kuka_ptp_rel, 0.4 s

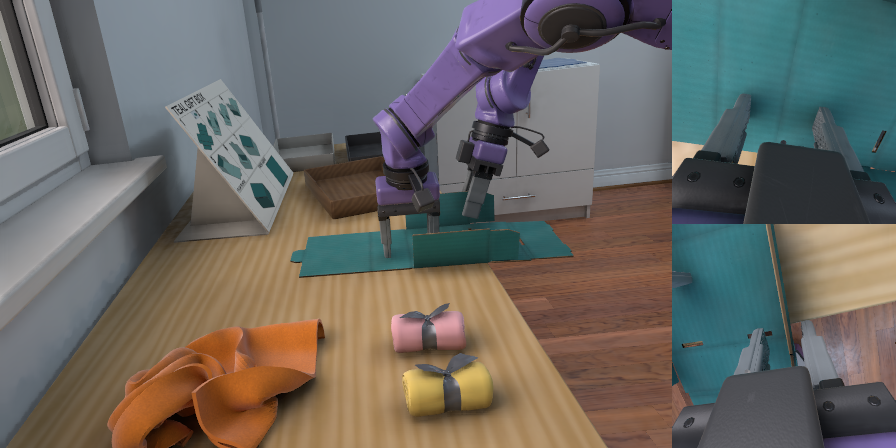R joints 135 1 21 109 -38 -15 38, 509 -85 816, 27 17 -95, 31 -95 -9, 35. L joints 107 10 44 73 -34 -57 -15, 586 54 797, 5 -16 -99, -95 -32 0, 65. Torso joints 686. Base. Camera 364 884 1172, 36 -86 -35, -93 -35 -11

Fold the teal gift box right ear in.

R: PTP_REL {A1 -1.64, A2 5.98, A3 3.59, A4 -2.00, A5 5.02, A6 -13.08, A7 -1.71}
L: PTP_REL {A1 0.04, A2 4.63, A3 1.33, A4 4.07, A5 -2.00, A6 5.93, A7 -3.88}
L: GRIP(65.0)
